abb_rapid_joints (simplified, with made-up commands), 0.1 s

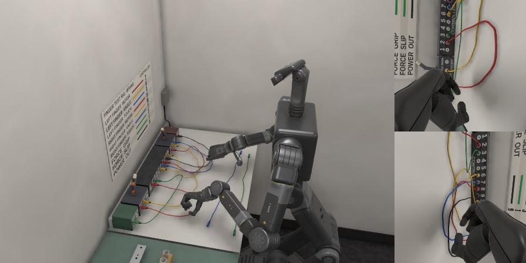R joints 2 38 -36 125 -14 -76 6, 386 -255 55, 28 -60 -75, 88 48 -5, 7, tips 18 31 106, 18 63 107, 6 43 74, -10 40 66, -22 39 59. L joints 8 32 -37 118 -9 -66 0, 433 198 53, 40 48 -78, -79 61 -3, 7, tips 17 -31 106, 18 -63 108, 6 -43 74, -10 -40 66, -21 -39 59. Torso joints 364. Base. Camera 80 1436 1296, 20 -83 -53, -97 -22 -1
T_ROB_R: MoveAbsJ [2.1,37.8,-36.0,124.8,-13.7,-75.7,5.5], v10, fine, tool0;
T_ROB_R: g_MoveTo 6.8;
T_ROB_R: Set_thumb [17.7,31.2,105.9];
T_ROB_R: Set_index [18.2,62.6,107.5];
T_ROB_R: Set_middle [6.4,43.4,74.3];
T_ROB_R: Set_ring [-10.0,40.1,65.8];
T_ROB_R: Set_little [-21.5,39.3,59.3];
T_ROB_L: MoveAbsJ [7.9,32.3,-37.4,118.3,-8.8,-66.1,0.0], v10, fine, tool0;
T_ROB_L: g_MoveTo 6.7;
T_ROB_L: Set_thumb [17.4,-31.2,106.1];
T_ROB_L: Set_index [17.8,-62.7,107.6];
T_ROB_L: Set_middle [6.5,-43.0,74.0];
T_ROB_L: Set_ring [-9.9,-40.2,66.1];
T_ROB_L: Set_little [-21.4,-39.3,59.4];
Set_torso [363.6];
Set_base [0.0,0.0,0.0];

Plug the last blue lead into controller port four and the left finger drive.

T_ROB_R: MoveAbsJ [-5.7,41.3,-32.0,128.0,-18.3,-78.7,14.4], v400, fine, tool0;
T_ROB_R: g_MoveTo 6.6;
T_ROB_R: Set_thumb [18.2,31.2,105.9];
T_ROB_R: Set_index [18.2,61.9,107.0];
T_ROB_R: Set_middle [6.5,43.6,74.1];
T_ROB_R: Set_ring [-10.0,40.1,65.9];
T_ROB_R: Set_little [-21.3,39.1,59.1];
T_ROB_L: MoveAbsJ [3.7,27.9,-37.8,120.6,-19.0,-74.0,4.7], v200, fine, tool0;
T_ROB_L: g_MoveTo 6.6;
T_ROB_L: Set_thumb [16.9,-30.5,106.2];
T_ROB_L: Set_index [18.0,-63.0,107.4];
T_ROB_L: Set_middle [6.4,-43.1,73.7];
T_ROB_L: Set_ring [-10.2,-40.1,65.5];
T_ROB_L: Set_little [-20.9,-38.9,58.6];
Set_base [0.2,0.0,0.0];
